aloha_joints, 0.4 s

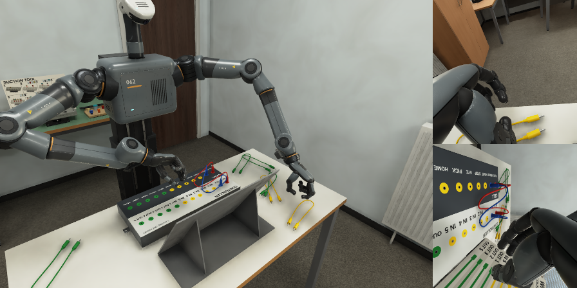R joints 39 75 -89 135 -20 -15 9, 384 -31 174, 70 25 -67, -34 94 0, 24, tips 17 26 123, 25 67 125, 6 67 125, -13 40 66. L joints 82 60 -133 71 -9 -4 171, 695 320 115, 12 -31 -94, -93 -38 1, 10, tips 17 -28 107, 26 -65 109, 6 -44 75, -13 -40 67. Torso joints 757. Base. Camera 1104 -448 763, -68 57 -46, 63 77 2
[1.438, 1.044, -2.317, 1.243, -0.156, -0.062, 2.977, 0.11, 0.017, -0.028, 0.107, 0.026, -0.065, 0.109, 0.006, -0.044, 0.075, -0.013, -0.040, 0.067, 0.673, 1.309, -1.556, 2.362, -0.344, -0.262, 0.153, 0.25, 0.017, 0.026, 0.123, 0.025, 0.067, 0.125, 0.006, 0.067, 0.125, -0.013, 0.040, 0.066, 0.757, 0.000, 0.000, 0.000]

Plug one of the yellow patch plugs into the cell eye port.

[1.433, 0.804, -2.483, 1.201, 0.458, -0.222, 2.747, 0.15, 0.017, -0.025, 0.108, 0.026, -0.068, 0.109, 0.006, -0.044, 0.075, -0.013, -0.041, 0.067, 0.673, 1.309, -1.556, 2.361, -0.345, -0.260, 0.153, 0.25, 0.017, 0.026, 0.123, 0.025, 0.068, 0.124, 0.006, 0.067, 0.125, -0.013, 0.040, 0.067, 0.758, 0.000, 0.000, 0.000]
